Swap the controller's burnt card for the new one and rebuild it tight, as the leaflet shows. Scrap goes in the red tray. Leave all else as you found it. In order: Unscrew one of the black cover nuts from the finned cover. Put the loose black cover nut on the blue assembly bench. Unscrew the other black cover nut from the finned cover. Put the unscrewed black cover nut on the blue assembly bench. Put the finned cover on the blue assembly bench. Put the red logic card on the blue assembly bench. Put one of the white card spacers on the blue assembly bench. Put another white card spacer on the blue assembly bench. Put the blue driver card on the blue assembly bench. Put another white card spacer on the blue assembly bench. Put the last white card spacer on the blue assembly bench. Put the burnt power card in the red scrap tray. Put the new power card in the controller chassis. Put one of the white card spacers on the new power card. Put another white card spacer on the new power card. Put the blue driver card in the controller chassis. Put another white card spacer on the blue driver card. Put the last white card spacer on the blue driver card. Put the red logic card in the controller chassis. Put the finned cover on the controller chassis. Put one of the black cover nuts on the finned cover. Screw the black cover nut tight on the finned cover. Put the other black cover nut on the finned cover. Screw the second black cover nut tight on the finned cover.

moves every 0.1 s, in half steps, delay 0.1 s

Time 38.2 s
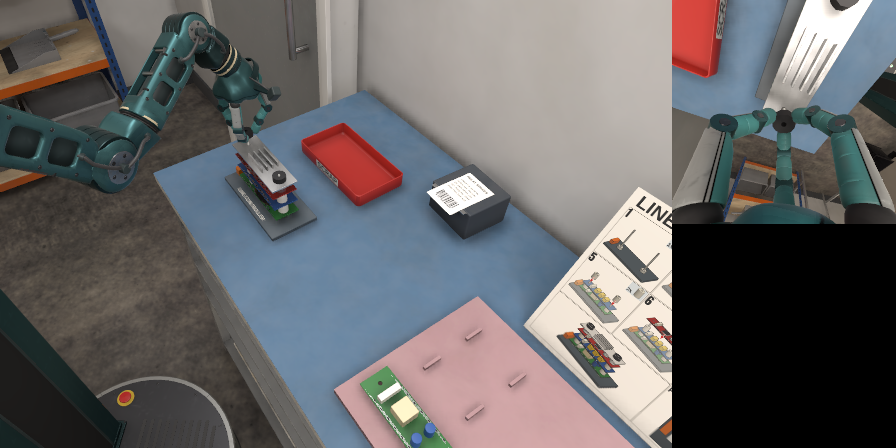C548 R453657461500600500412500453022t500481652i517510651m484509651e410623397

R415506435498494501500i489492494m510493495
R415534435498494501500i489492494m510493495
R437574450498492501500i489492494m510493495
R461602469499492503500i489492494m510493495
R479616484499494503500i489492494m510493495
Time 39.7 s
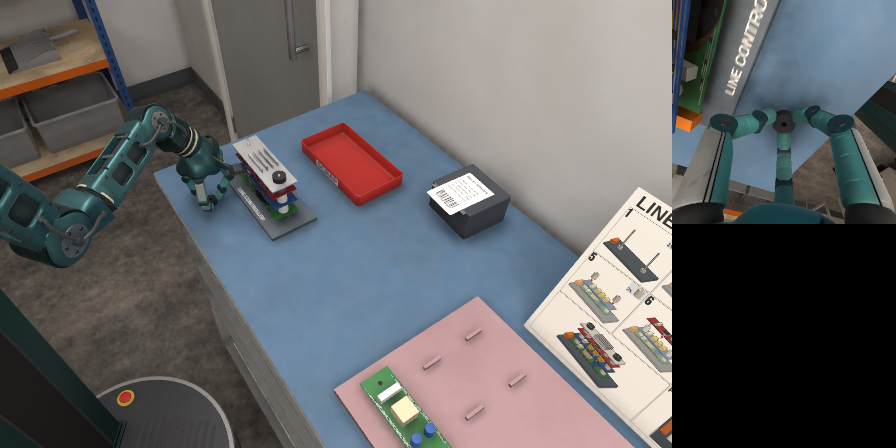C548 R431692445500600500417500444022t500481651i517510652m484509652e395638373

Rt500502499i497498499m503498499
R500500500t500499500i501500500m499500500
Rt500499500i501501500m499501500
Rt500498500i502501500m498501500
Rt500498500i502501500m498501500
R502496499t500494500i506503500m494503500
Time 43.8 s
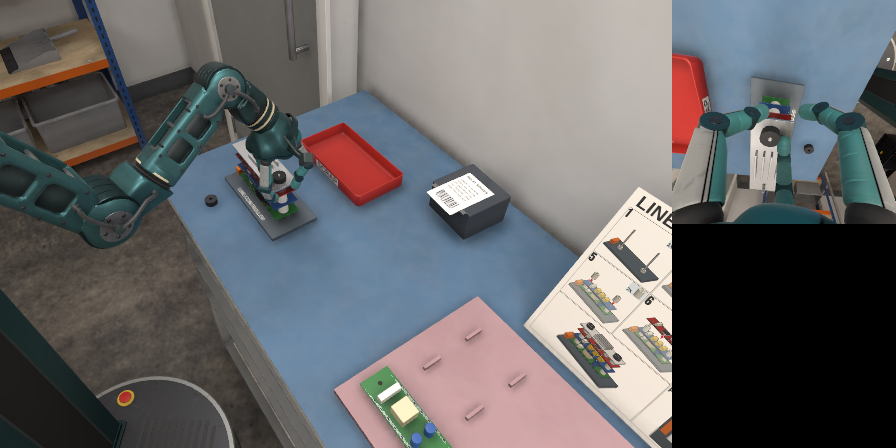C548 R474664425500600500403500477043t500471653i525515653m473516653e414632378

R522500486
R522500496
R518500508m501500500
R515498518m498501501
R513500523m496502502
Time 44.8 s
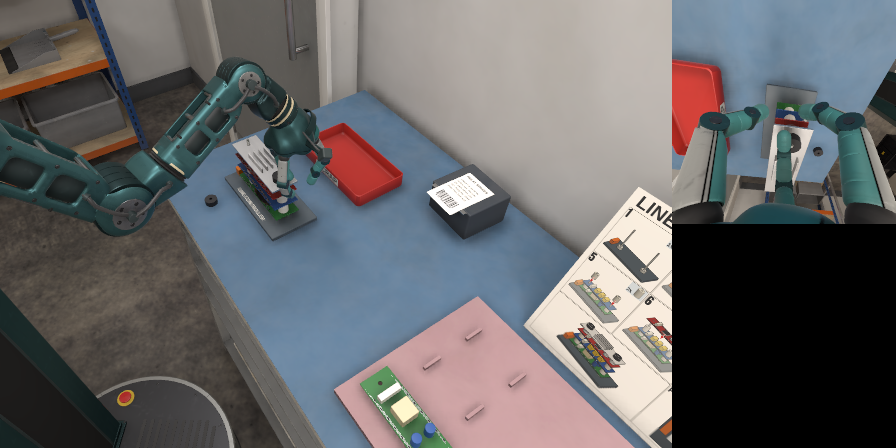C548 R482663428500600500403500478036t500471653i525515653m483510650e420629381

R488506526m485508505
R480504520m486508504
R478500514
R477500502
R483502489m499501501
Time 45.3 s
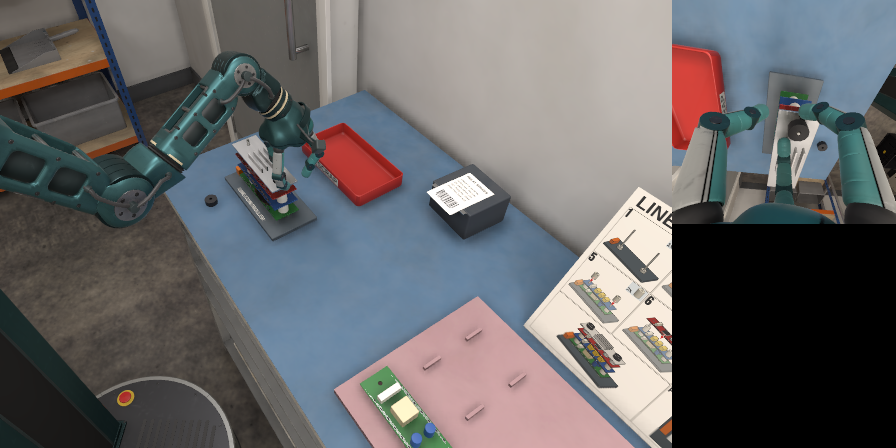C548 R478664434500600500403500477047t500471653i525515653m468518654e419628384

R488502483m501500500
R491502480m502499500
R492502477m504498499
R493502475m505497499
R495502474m506496499
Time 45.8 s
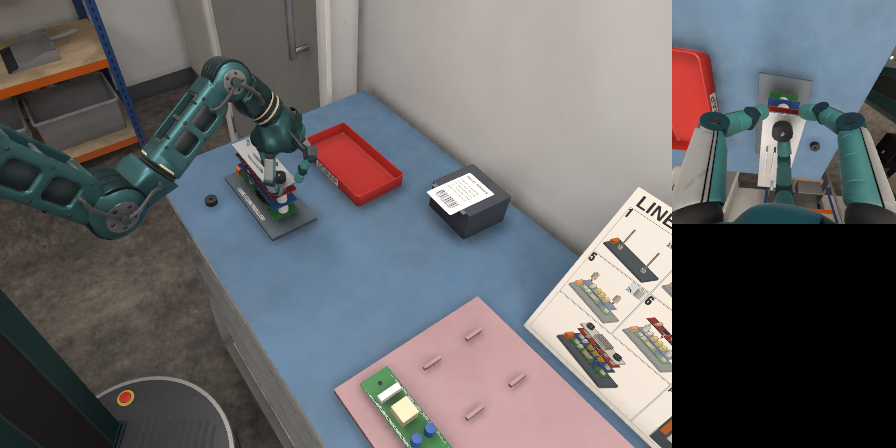C548 R475664429500600501403500477047t500471653i525515653m468519654e416630381

R499502475m508495498
R505502477m509495498
R509502478m510494497
R515500482m510494497
R521500488m510495497
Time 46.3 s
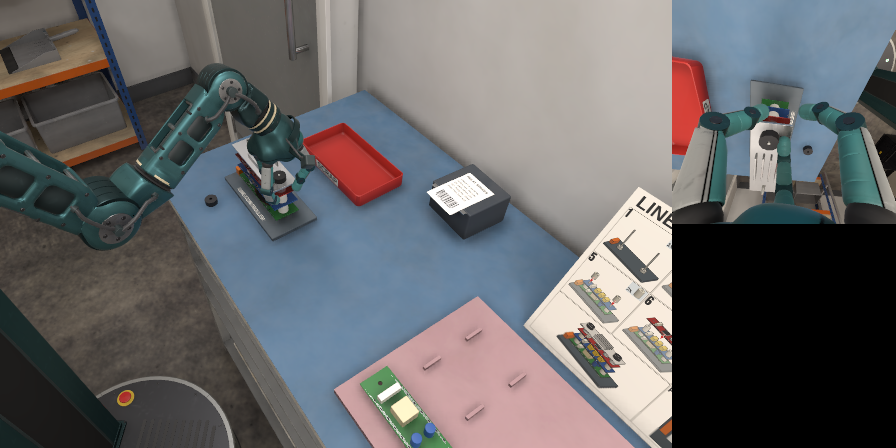C548 R475664423500600500403500477043t500471653i525515653m473515653e415632377

R520500501
R513500512m500500501
R510498522m496502502
R510500526m493504503
R510502526m490506503
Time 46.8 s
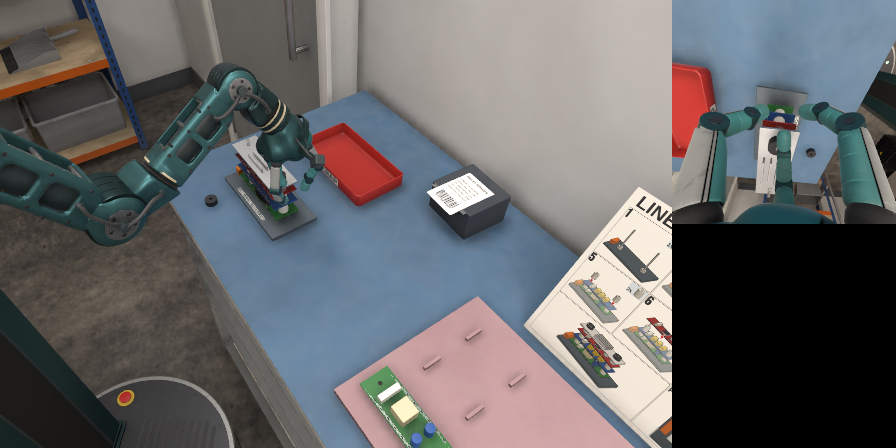C548 R479663424500600500403500477035t500471653i525515653m484509649e417631378

R510504528m487507504
R506506528m485509505
R499506528m483510505
R491506529m482510506
R484508527m482510505
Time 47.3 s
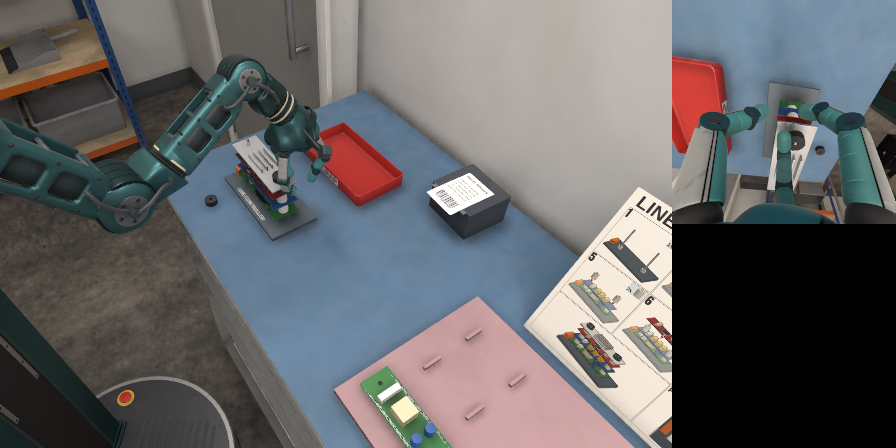C548 R482663430500600500403500478037t500471653i525515653m481511650e420628382

R479506518m484509504
R480500509m493504501
R484502497m497502501
R489502487m501500500
R491502480m502499500
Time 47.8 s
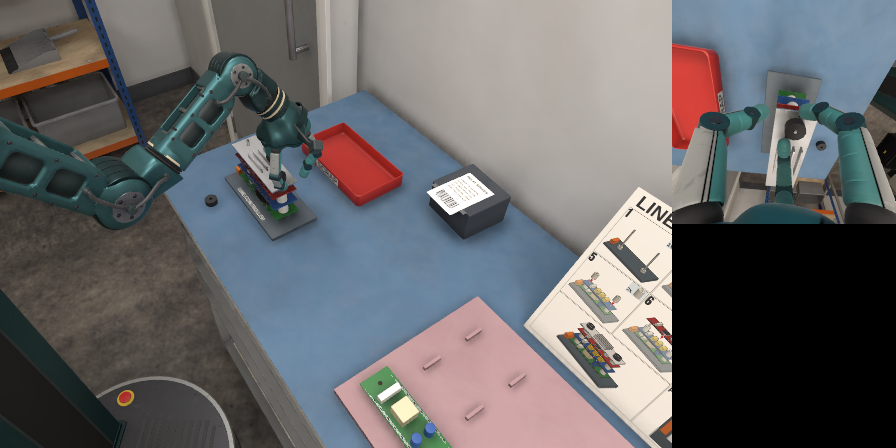C548 R477664433500600500403500478047t500471653i525515653m467519654e418628384

R492502477m503498500
R492502477m505497500
R490502478m506497499
R492502477m508495498
R498502475m509495498
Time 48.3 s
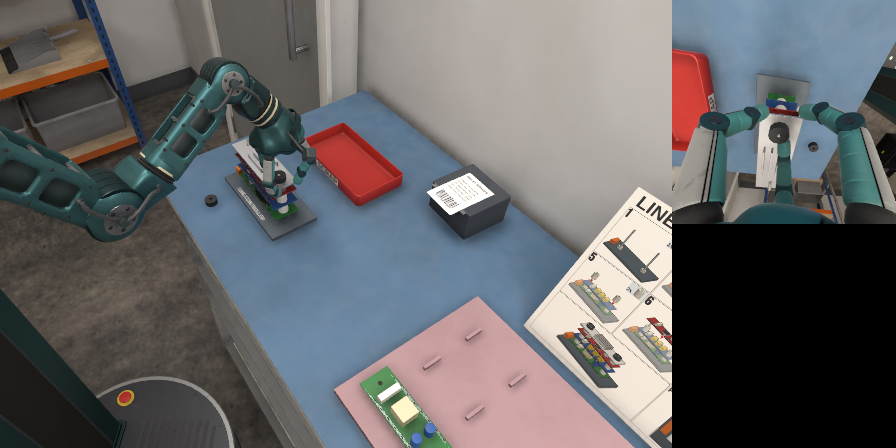C548 R475663428500600501403500478047t500471653i525515653m467519655e416631380

R504502475m510494497
R509502478m511494497
R515502482m511494497
R521500488m509495497
R520498501m505497498
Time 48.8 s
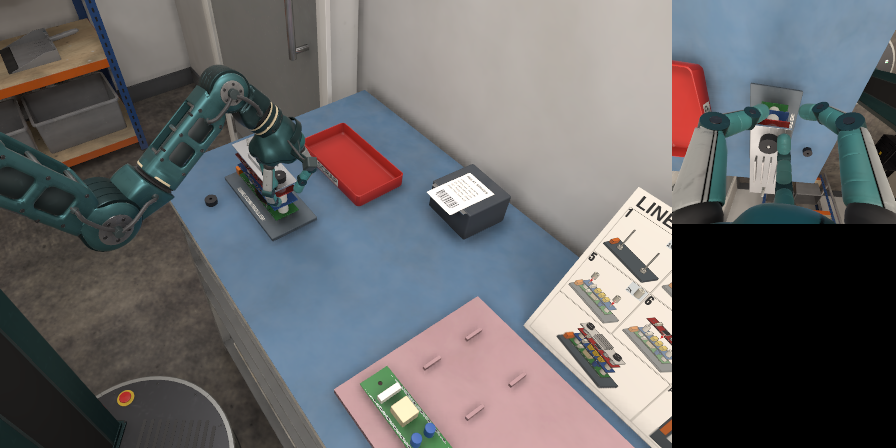C548 R476664423500600500403500477039t500471653i525515653m478513652e415632377

R514500514m499501501
R510500522m495503502
R509500524m492505503
R510502526m489506504
R509504531m487508505
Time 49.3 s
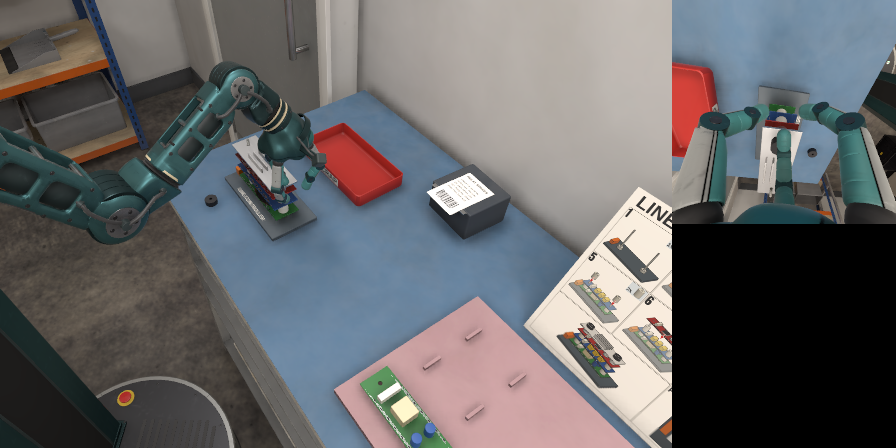C548 R480663425500600500403500477034t500471653i525515653m484509649e418630379

R505506530m485509505
R499506528m483510506
Rm481511506
R492508507m481511505
Rm483510504
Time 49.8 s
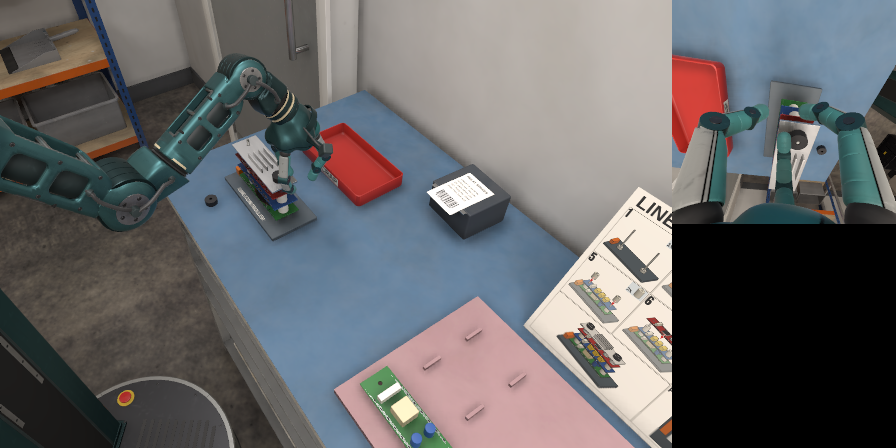C548 R482663430500600500402500478040t500471653i525515653m477513652e420628383

Rm488507502
Rm494503501
Rm497502501
R494502506m501500500
R491502516m502499500
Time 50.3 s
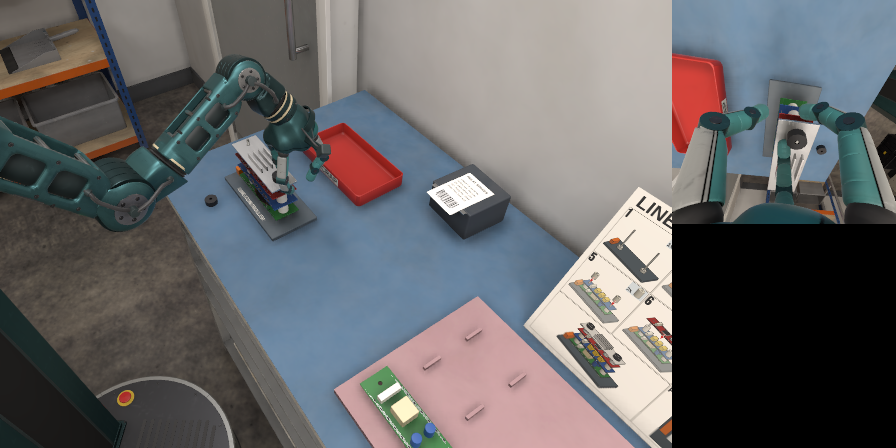C548 R481663431500600500402500478049t500471653i525515653m466520655e420628383

R485502518m504498500
R484502514m504498500
R484502502m504497499
R487502488m504498499
R491502480m503498499
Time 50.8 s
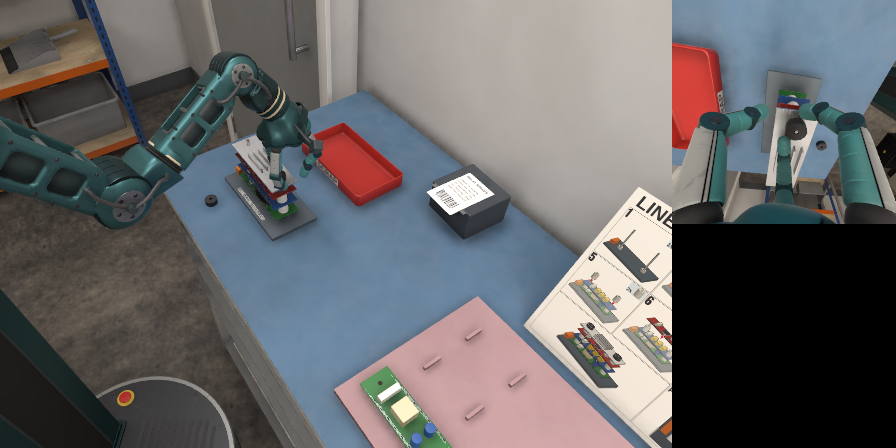C548 R477664433500600500403500478044t500471653i525515653m472516653e418628384

R494500477m503498499
R494500477
R491500476m506497498
R492502473m508495498
R497500474m509495498
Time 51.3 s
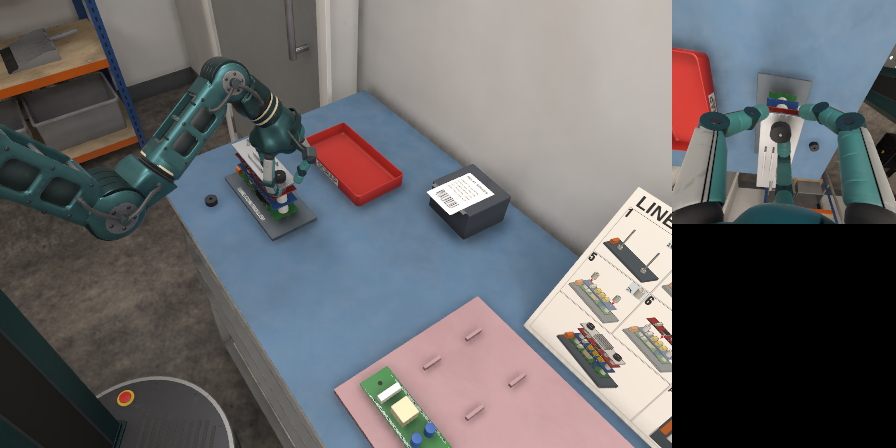C548 R475664429500600500403500477046t500471653i525515653m469518654e416631380

R503500473m510494497
R508502476m511494497
R515500482m511494497
R521500486m508495497
R520500497
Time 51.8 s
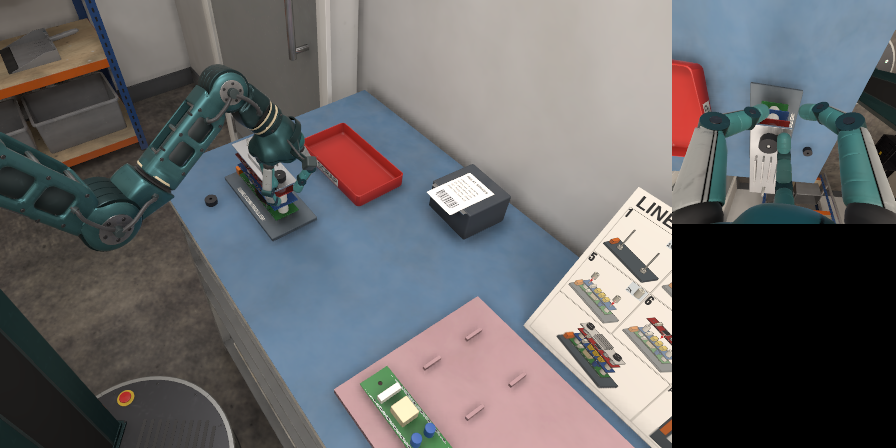C548 R476664423500600500403500477038t500471653i525515653m480512651e415632377

R514500510m498501501
R511498519m494503502
R509498524m491505503
R510502526m489507504
R510504528m486508505
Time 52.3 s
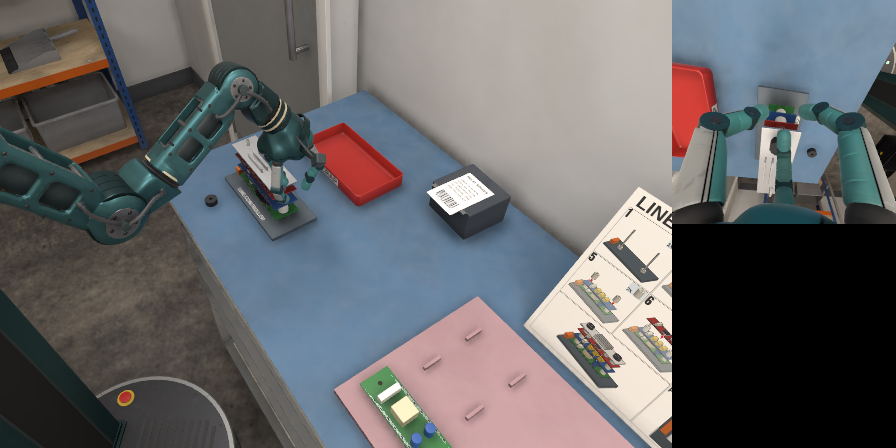C548 R479663425500600500403500477034t500471653i525515653m485509649e418630379

R506506530m484509506
R500508530m482510506
R493508528m481511506
R486508526m480511506
R480508520m482510504
